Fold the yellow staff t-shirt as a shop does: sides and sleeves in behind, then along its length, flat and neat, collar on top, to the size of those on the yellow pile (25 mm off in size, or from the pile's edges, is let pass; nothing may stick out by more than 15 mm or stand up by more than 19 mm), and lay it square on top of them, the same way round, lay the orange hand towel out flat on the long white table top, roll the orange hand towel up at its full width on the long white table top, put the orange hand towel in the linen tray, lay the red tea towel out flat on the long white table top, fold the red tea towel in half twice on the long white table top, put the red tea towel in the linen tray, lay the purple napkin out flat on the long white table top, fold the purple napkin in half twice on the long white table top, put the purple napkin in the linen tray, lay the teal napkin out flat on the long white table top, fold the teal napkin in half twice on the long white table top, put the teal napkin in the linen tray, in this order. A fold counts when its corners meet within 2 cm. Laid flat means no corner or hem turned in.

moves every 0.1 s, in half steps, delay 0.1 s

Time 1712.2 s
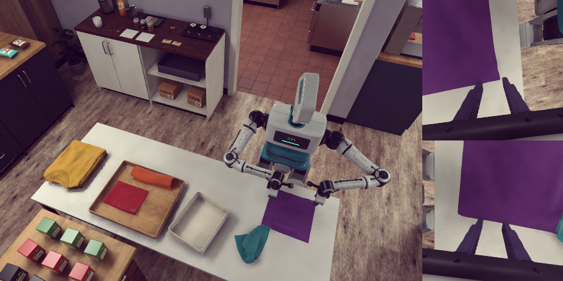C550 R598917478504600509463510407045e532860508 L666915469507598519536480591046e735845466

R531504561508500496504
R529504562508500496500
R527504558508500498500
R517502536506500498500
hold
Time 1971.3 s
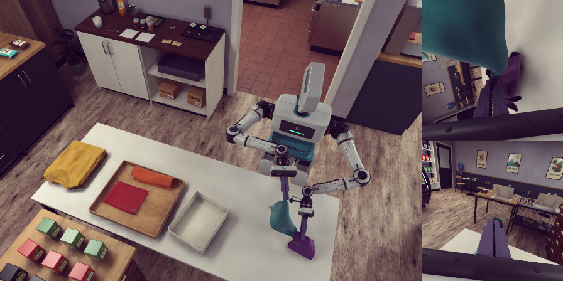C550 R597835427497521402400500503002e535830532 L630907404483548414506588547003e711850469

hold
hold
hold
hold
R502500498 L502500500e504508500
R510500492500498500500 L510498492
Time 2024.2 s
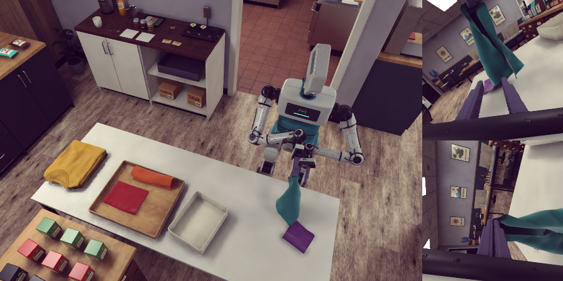C550 R617850469474525407507597524002e575870559 L641898490465511407417543536042e736884529

hold
hold
hold
hold
hold
hold
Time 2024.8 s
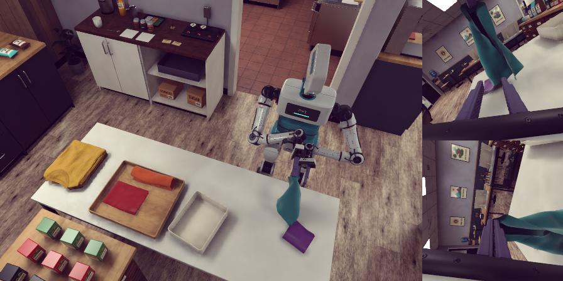C550 R617850469474525407507597524002e575870559 L641898490465511407417543536042e736884529

hold
hold
hold
hold
hold
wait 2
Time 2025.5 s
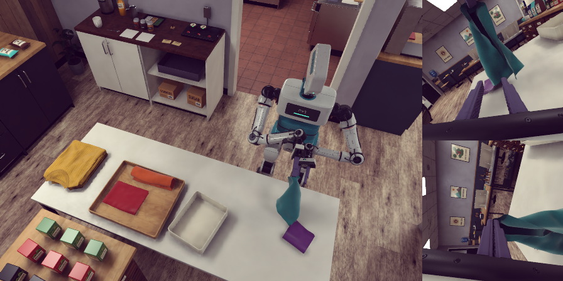C550 R617850469474525407507597524002e575870559 L641898490465511407417543536042e736884529

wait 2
Re488484492
Re478470486
R498500500502500502500e480468486
R498504500508500512500e498480488 L496500502502498504500
R498506498516500520500 L490502506502496508500
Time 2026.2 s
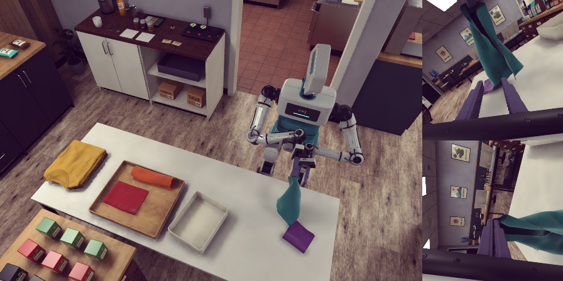C550 R617850469473526407505597525002e572865556 L641898490465511407417542536042e736885530

R498506498518502526500 L488502508504494508500
R496506498518502526500 L488502508504494508500
R498506498518502526500 L488502508504494510500
R496506498520502526500 L490502508502494510500
R496504498520502528500e514468482 L490504506502494508500
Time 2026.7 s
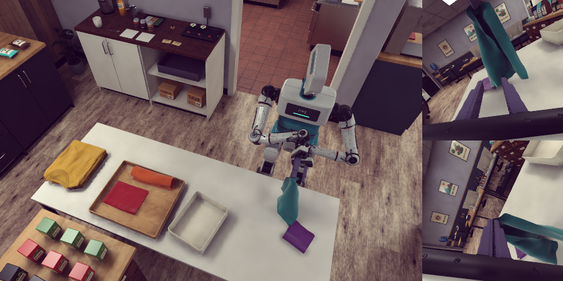C550 R617852469465534413483589542002e576858551 L638898493469512406412533533042e730889533

R496504498518502528500e512468482 L488504508504494508500
R498506498518502526500e516472484 L486502508504494508500
R498506498518502526500 L488502508504496508500
R498504498518500526500 L488502508504496510500
R498504498520500526500 L488502508504494510500
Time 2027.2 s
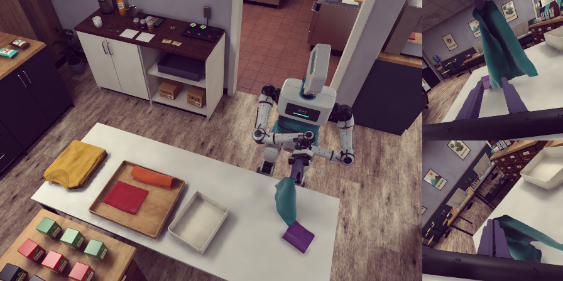C550 R616853468454539420463573557002e580851547 L634899495473513404408525529042e724892536

R496502498518502526500 L488502508504494508500
R496504500518502526500 L490502506504494508500
R496504498518500528500 L488502506502496510500
R496502498518502526500e518470490 L488502508502496510500
R498504498518502526500e514452486 L488504508504494508500
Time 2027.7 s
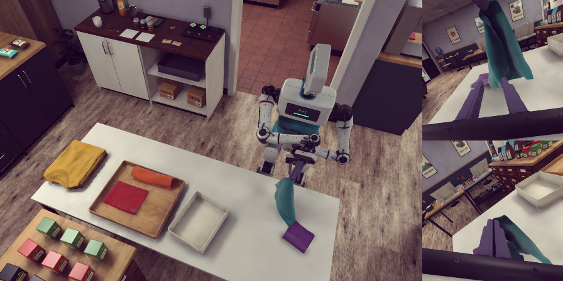C550 R614854468443540428448550569002e586844544 L631899497477514404404516525042e718895539

R498504500518500526500e510434486 L488502508504494508500
R496502500520500526500e516436488 L490502506504494508500
R496500500520502526500e522448492 L488502508504494510500
R496502498518502526500e528462494 L488504508504496508500
R496502498518502526500e530468495 L488502506504496508500
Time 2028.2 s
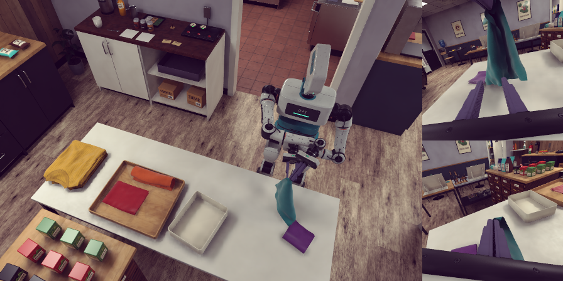C550 R613855468432536436439522576002e591830541 L628900499482516403402507520042e712898542

R498502498518502524500e528476498 L490502508504494508500e480500508
R498500498516500520500e524484498 L490502508502494508500
L492500504
R500502500502500504500 L498502502502500502500
hold
